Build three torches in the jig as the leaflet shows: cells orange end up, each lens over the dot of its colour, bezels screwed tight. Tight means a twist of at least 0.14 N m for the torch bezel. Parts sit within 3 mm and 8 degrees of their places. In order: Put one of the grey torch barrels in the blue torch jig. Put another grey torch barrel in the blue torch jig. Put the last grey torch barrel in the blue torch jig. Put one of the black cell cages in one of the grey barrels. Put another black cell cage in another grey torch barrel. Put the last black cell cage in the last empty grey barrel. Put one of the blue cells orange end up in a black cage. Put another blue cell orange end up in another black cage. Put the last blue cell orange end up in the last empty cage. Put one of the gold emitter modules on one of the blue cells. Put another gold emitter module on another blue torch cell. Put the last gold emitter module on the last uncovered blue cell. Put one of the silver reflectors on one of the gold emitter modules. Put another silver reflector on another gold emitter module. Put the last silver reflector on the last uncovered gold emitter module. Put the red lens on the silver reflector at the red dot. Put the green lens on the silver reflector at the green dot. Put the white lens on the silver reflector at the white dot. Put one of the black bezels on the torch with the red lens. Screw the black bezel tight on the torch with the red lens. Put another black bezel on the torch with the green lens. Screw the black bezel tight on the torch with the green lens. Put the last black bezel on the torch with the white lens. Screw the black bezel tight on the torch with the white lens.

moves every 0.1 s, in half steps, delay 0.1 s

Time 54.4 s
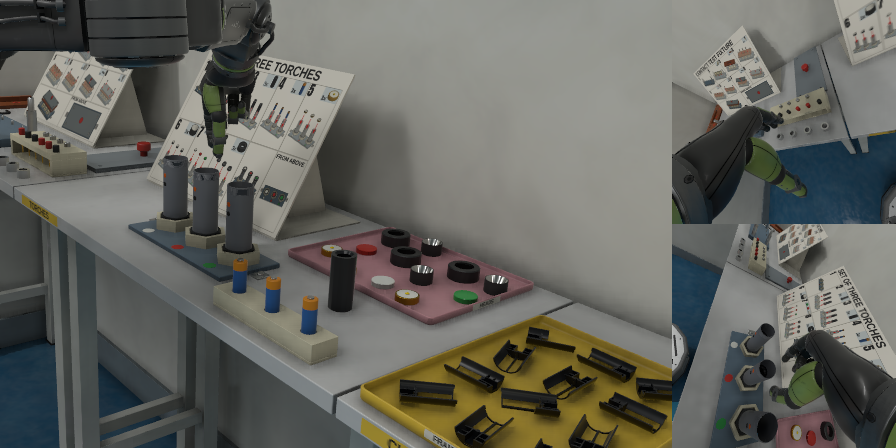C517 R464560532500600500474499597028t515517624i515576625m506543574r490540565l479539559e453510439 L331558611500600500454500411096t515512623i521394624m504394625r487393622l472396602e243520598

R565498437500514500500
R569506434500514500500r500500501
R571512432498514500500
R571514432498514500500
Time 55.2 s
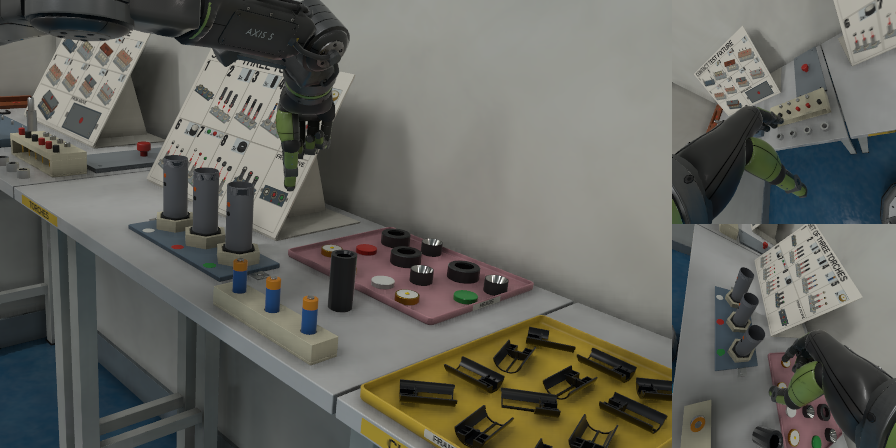C517 R493564504499600501495499600028t515517624i515576625m506543574r490540566l479539560e444504430 L331558611500600500454501411096t515512623i521394624m504394625r487393622l472396602e243520598

R565524437498514498500
R561530441498514498500
R550536453500510498500
R534542466
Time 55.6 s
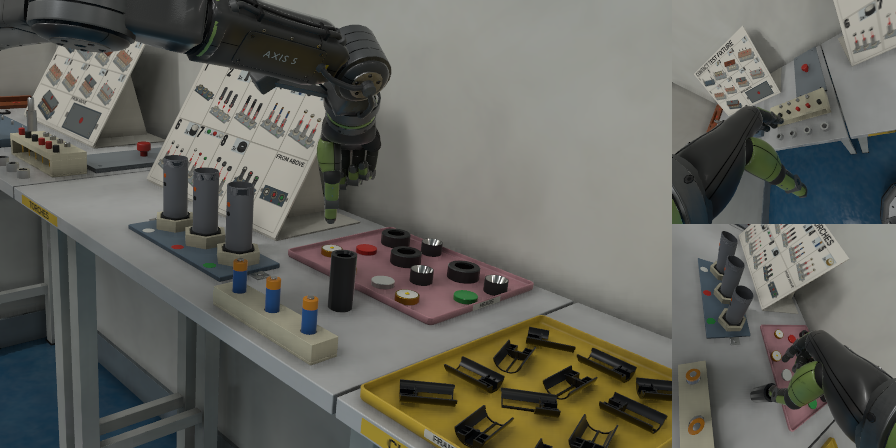C517 R506571491500600501504499600028t515517624i515576625m506543574r490540566l479539560e446507431 L331558611500600500454501411096t515512623i521394624m504394625r487393622l472396602e243520598

R517536481498502500500
R506526494
R500512500
R498502502500500498500
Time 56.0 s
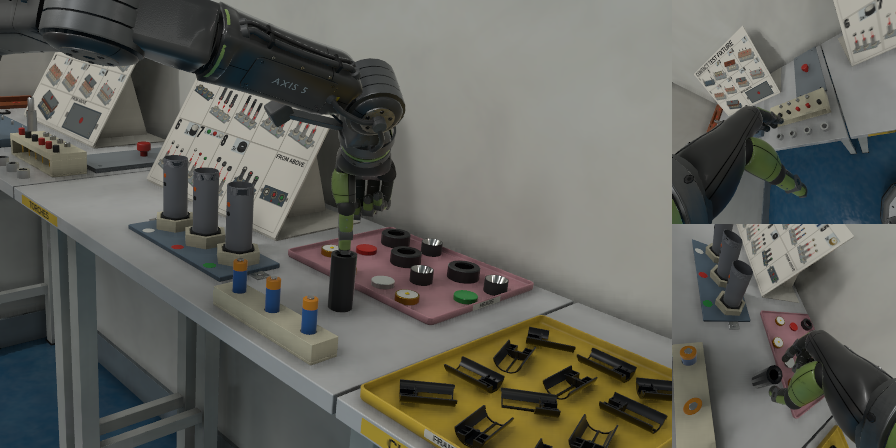C517 R509578489499600500505500600028t515517624i515576625m506543574r490540566l479539560e448509433 L331558611500600500454501411096t515512623i521394624m504394625r487393622l472396602e243520598

hold
hold
R498504500
R496512500
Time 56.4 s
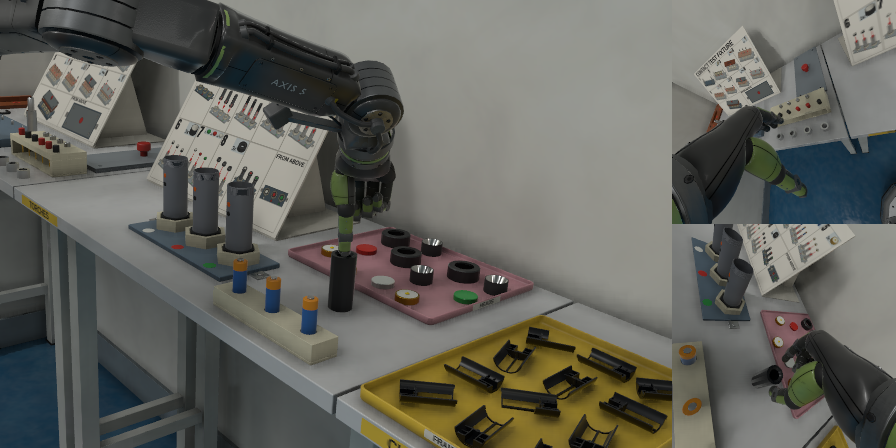C517 R509579488500600500505500600028t515517624i515576625m506543574r490540566l479539560e448509433 L331558611500600500454501411096t515512623i521394624m504394625r487393622l472396602e243520598

R496518500
R498522500
R500518500
R498512500t500505500i500495500
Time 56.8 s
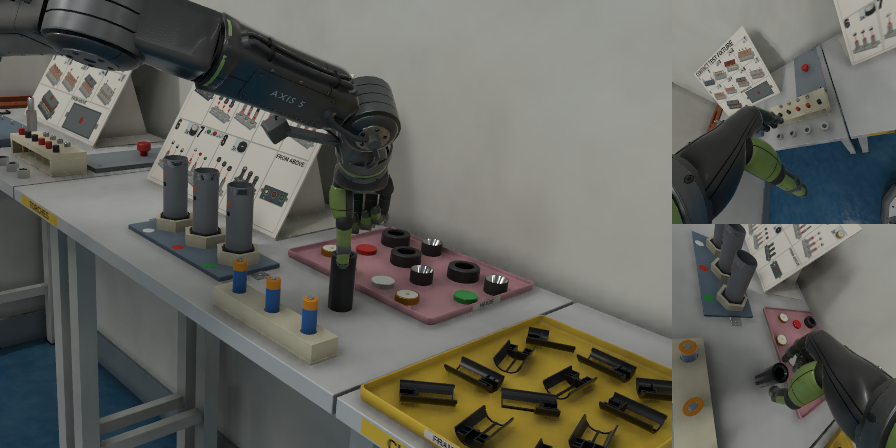C517 R509583488500600500505500600028t515517624i515576625m506543574r490540566l479539560e448510433 L331558611500600500454500411096t515512623i521394624m504394625r487393622l472396602e243520598

R498506502
R498502502i500495500
R498500500t500504500i500495500
Ri500495500
